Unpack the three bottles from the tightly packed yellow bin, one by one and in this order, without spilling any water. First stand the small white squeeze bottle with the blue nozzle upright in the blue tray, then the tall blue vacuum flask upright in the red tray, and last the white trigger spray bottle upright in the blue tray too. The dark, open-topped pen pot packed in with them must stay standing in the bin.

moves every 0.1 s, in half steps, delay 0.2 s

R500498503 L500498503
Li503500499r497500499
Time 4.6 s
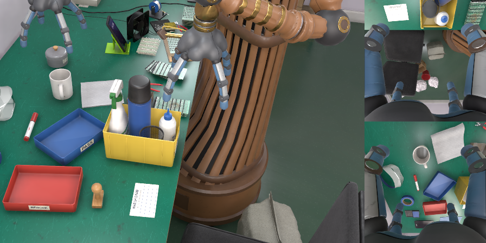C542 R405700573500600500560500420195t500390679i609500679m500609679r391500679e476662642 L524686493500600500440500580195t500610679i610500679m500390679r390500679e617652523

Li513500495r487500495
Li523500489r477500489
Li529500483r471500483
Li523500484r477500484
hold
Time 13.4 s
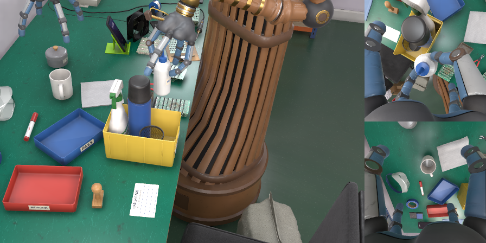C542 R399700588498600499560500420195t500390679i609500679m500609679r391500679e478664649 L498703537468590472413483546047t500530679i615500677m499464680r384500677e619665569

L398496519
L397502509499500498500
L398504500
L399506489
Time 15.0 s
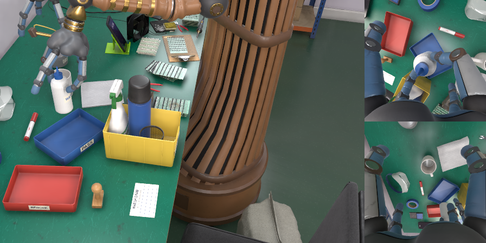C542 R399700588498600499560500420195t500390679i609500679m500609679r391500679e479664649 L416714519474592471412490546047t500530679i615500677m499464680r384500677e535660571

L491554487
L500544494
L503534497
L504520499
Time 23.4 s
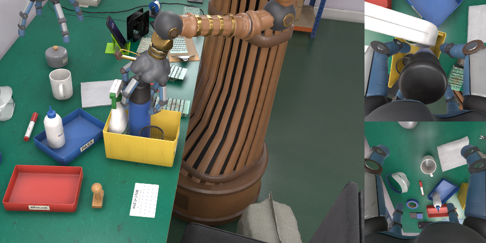C542 R399700588498600499560500420195t500390679i609500679m500609679r391500679e479664649 L480726521470595496424479562097t500558679i558500679m500441679r442500679e593670573

L501502502t500492500i492500500m500509500r508500500
L501504502t500488500i488500500m500512500r512500500
L503504500t500488500i488500500m500512500r512500500
L503504500t500489500i488500500r512500500
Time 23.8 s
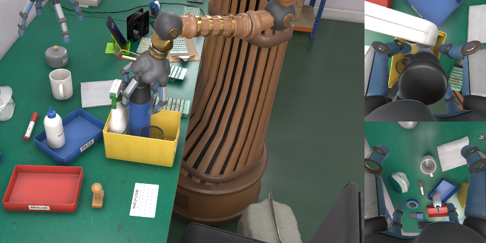C542 R399700588498600499560500420195t500390679i609500679m500609679r391500679e479664649 L480727521470595496424479562087t500553679i554500679m500446679r446500679e593670573

Lt500499499i498500499m500504498r502500499
L500502503t500494497i489500495m499515494r512499495
L500502503t500486493i476500489m499528488r525499489
Lt500480490i469500485m499534484r532499484
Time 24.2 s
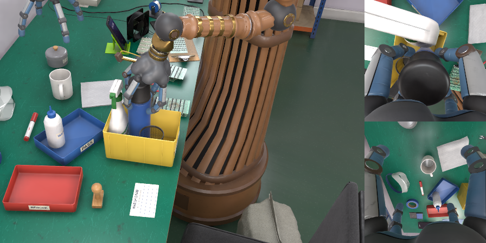C542 R399700588498600499560500420195t500390679i609500679m500609679r391500679e479664649 L480727521470595496424479562072t500544678i545500679m501452679r454501679e593670573

Lt500481491i470499486m499533485r532499485
L500494503t500482492
L500482503r531498487
L500466503
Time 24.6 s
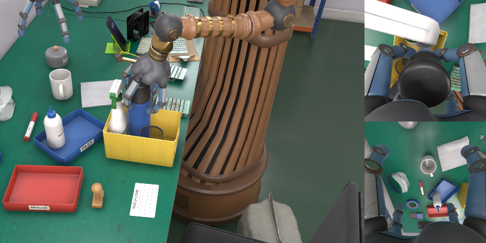C542 R399700588498600499560500420195t500390679i609500679m500609679r391500679e479664649 L480728521470595496424479562067t500541677i543501677m501454677r456501677e593670573

L501446502r531498486
L501424502
L501404502
L500392500
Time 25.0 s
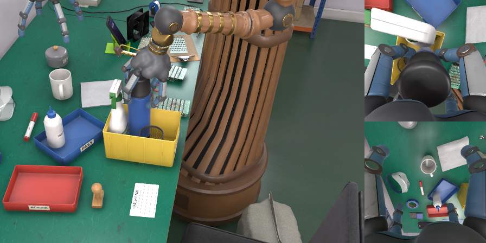C542 R399700588498600499560500420195t500390679i609500679m500609679r391500679e479664649 L480720522470595496424479562067t500541677i543501677m501454677r456501677e593670573

L500386500
L500388494
L500402466500498500500
L499422435500496500500
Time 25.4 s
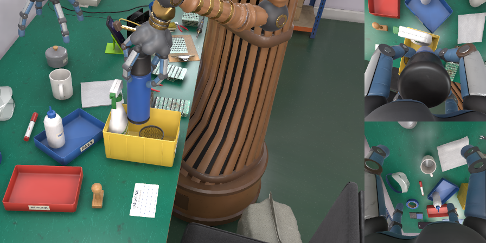C542 R399700588498600499560500420195t500390679i609500679m500609679r391500679e479664649 L480701522470595496424479562067t500541677i543501677m501455677r456501677e587671572

L501446409500494500500
L497464398500494500500
L484480395500494500500
L467490402499494498500
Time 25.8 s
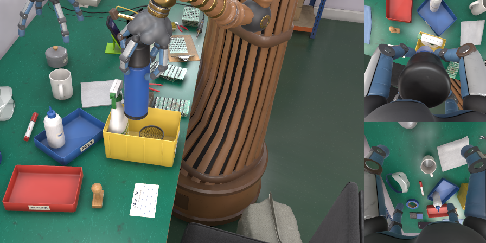C542 R399700588498600499560500420195t500390679i609500679m500609679r391500679e479664649 L480684506470595495423478560067t500541677i543500677m500455677r456501677e572670569

L446502415499494498500e405474468
L428512428497494500500
L415522444497494500500
L410526453497494500500
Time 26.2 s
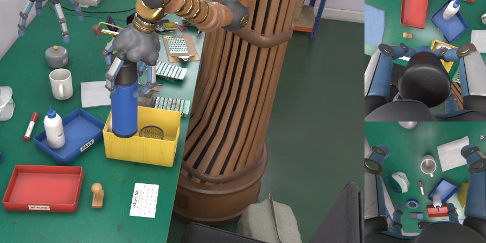C542 R399700587498600499560501420195t500390679i609500679m500609679r391500679e479664649 L470685485471596496420478556067t500541677i543500677m500455677r456501677e553666561

L408530463497494500500
L406534467497494500500i471498487m500533485r531497486
L407536469496494501500
L409538467497494503500
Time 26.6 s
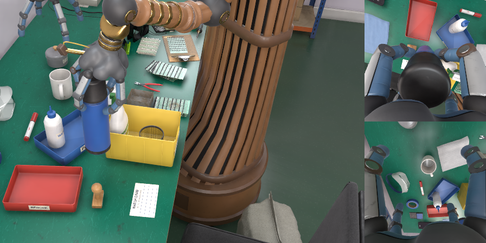C542 R399700588498600499560500420195t500390679i609500679m500609679r391500679e479664649 L450693475473596494418480553067t500541677i543500677m500455677r456501677e536659555

L414540463497494503500
L421542463497494503500
L439542465497496503500
L458538470
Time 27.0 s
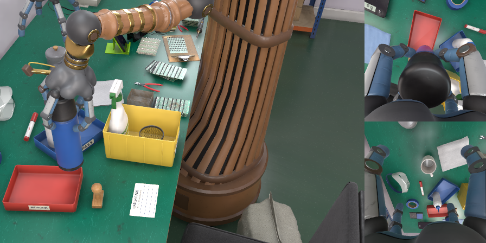C542 R399700588498600499560500420195t500390679i609500679m500609679r391500679e479664649 L433702468473596493416480550067t500541676i543500677m500454677r456501677e522650549

L477530480497498503500
L491522489
L497510497
hold
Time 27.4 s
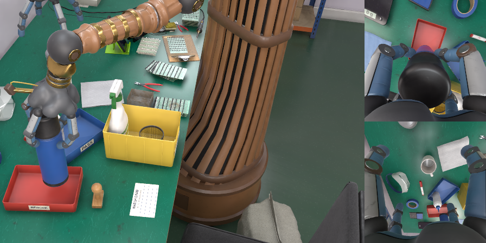C542 R399700588498600499560500420195t500390679i609500679m500609679r391500679e479664649 L422713461473596492414480548067t500541676i543500677m500454677r456501677e515642542

hold
hold
L503510503
L503526503
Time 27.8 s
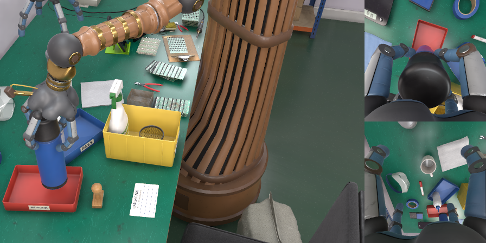C542 R399700588498600499560500420195t500390679i609500679m500609679r391500679e479664649 L421714460473596492415480548067t500541676i543500677m500454677r456501677e515641541

L504538502
L503540500
L504536502
L504526502i471497487r531496486
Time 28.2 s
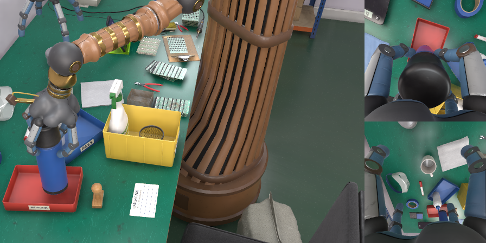C542 R399700588498600499560500420195t500390679i609500679m500609679r391500679e479664649 L421721460473596492415480548067t500541676i543500677m500454677r456501677e515641540

L504514502
L503506503
hold
hold
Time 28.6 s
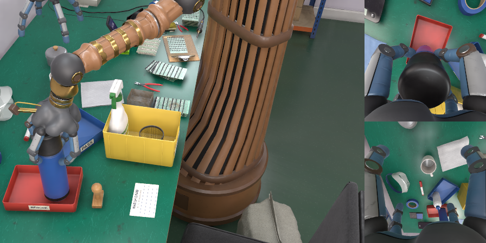C542 R399700588498600499560500420195t500390679i609500679m500609679r391500679e479664649 L421728460473596492415480548067t500541676i543500677m500454677r456501677e515641539

hold
L504494502
hold
hold
